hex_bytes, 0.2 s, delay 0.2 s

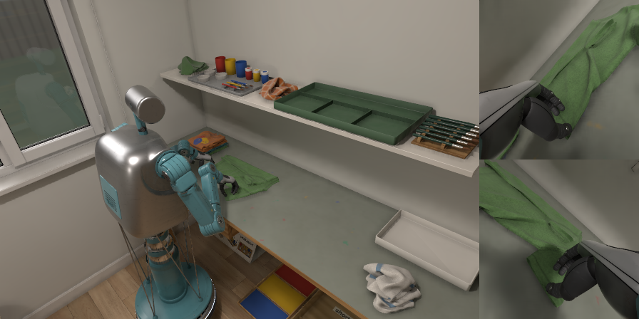R -150 1054 1380, 0 100 0, 86 0 51, 27, tips 15 26 124, 21 68 125, 4 68 125. L -284 1055 1617, 3 100 2, -84 4 -54, 28, tips 15 -25 124, 21 -69 126, 4 -69 125. Base. Camera 1875, -5 52 85, 100 9 0

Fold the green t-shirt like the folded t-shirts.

7FD7FF838800800800B61800800800800800800800800800801802833800800800B4B800800800800800800800800800800800800
